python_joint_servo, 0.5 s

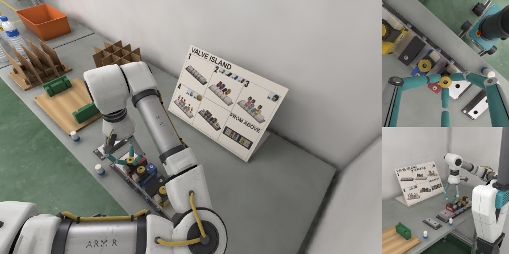R joints 74 47 -55 124 -91 114 152, 381 -153 110, 0 0 -100, -17 99 0, 20, tips 0 -16 199, 15 8 200, -14 8 199. Torso joints 300. Base. Camera 215 -532 696, 51 42 -75, 65 -76 2
arm.servo_j([1.291, 0.826, -0.954, 2.162, -1.582, 1.996, 2.659])
arm.gripper.move(0.020)
arm.move_thumb(0.000, -0.016, 0.199)
arm.move_index(0.015, 0.008, 0.200)
arm.move_middle(-0.014, 0.008, 0.199)
torso.move(0.300)
base.move(0.000, 0.000, 0.000)

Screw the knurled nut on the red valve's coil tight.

arm.servo_j([1.286, 0.822, -0.945, 2.161, -1.583, 2.002, 2.659])
arm.gripper.move(0.032)
arm.move_thumb(0.000, -0.023, 0.199)
arm.move_index(0.020, 0.012, 0.200)
arm.move_middle(-0.020, 0.011, 0.200)
